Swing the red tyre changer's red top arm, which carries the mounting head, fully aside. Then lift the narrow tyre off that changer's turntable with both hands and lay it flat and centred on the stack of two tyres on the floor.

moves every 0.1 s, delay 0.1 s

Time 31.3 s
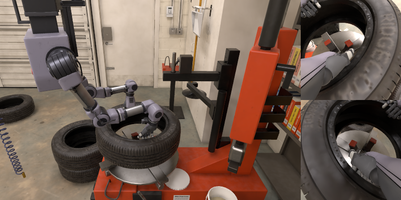C527 R498702494510587451454548575000t554600577i524574602m505569602r487568600l467570587e434642476 L450701593465586537469452582000t560401578i523429600m505433599r487436597l467430590e398642554

hold
B500502503
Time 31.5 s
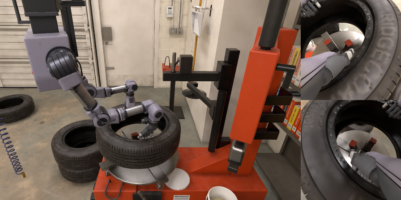C527 R498702494510586451454548574000t554600577i524574602m505569602r487568600l467570587e434642476 L450701594465586538469452582000t560402578i523429600m505433599r487436597l467430590e398642554

B500508510
B501516521
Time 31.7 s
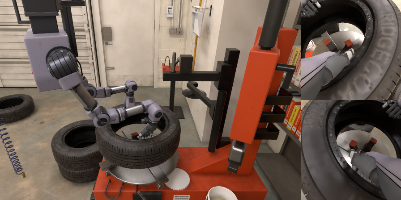C527 R498702494511586450453548574000t554600577i524574602m505569602r487568600l467570587e434642477 L449702594465586537468452582000t560401578i523429600m505433599r487436597l467430590e398642554

B502525532
L504484514 B503533543
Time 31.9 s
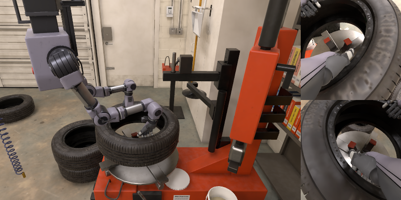C527 R497702501512586451451548572000t554600577i524574602m505569602r487568600l467570587e434642480 L445702599464586536466452581000t560401578i523429600m505433599r487436597l467430590e395642557

B503540551
B503546559
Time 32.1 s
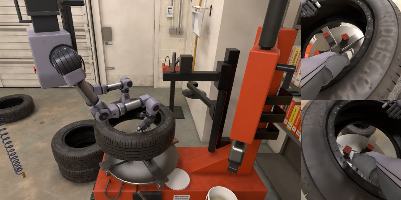C527 R494702516515586452446548569000t554600577i524574602m505569602r487568600l467570587e432642490 L435702610461586534461451578000t560401578i523429600m505433599r487436597l467430590e389642564

B503551566
B503555572
